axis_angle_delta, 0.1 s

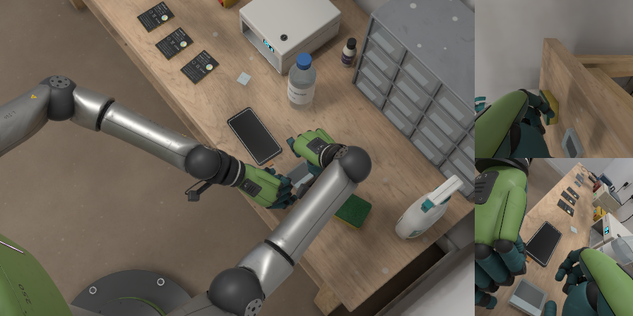R 680 -58 871, 0 0 -100, 1 100 0, 18, tips 17 24 106, 17 70 108, 6 43 74, -10 40 66, -21 39 60. L 610 -60 848, 71 -1 -70, 1 100 0, 43, tips 15 -7 125, 15 -87 126, 6 -44 75, -10 -40 66, -21 -39 60. Camera 342 -357 2104, 17 31 -94, 79 -61 -6

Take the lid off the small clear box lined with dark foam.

right position: 0.3 -0.1 0.1; thumb: 0.0 -0.1 0.0; index: 0.0 0.0 0.0; middle: 0.0 0.0 0.1; ring: 0.0 0.0 0.1; little: -0.1 0.0 0.0
left position: 2.4 -0.1 -2.1; rotation: -0.40 -0.91 -0.14 0.1; gripper: 4.3; thumb: 0.0 0.0 0.0; index: 0.0 0.0 0.0; middle: 0.0 0.0 0.0; ring: 0.0 0.0 -0.1; little: 0.0 0.0 0.0
